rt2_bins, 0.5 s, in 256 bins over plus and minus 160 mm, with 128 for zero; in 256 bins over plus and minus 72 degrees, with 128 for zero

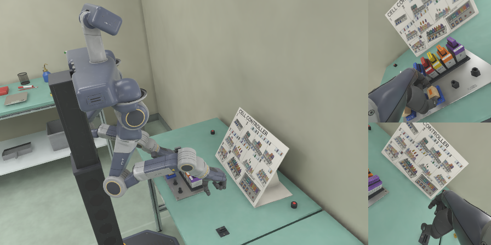R 329 -319 143, 0 0 -100, 100 9 0, 26, tips 15 19 124, 15 75 126, 6 43 74, -10 40 66, -21 39 60. L 247 15 48, -1 -3 -100, -100 -3 1, 15, tips 16 -26 124, 15 -67 125, 7 -45 63, -10 -43 56, -22 -41 51. Base. Camera -68 -1170 986, 29 82 -49, 92 -38 -9

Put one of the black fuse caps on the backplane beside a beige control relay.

0 128 128 128 128 128 128 187 128 128 128 128 128 128 128 128 128 128 128 128 128 128 128 149 143 183 128 128 128 182 128 134 128 128 121 128 128 128 134 128 128 131 128 129 132 128 128 128
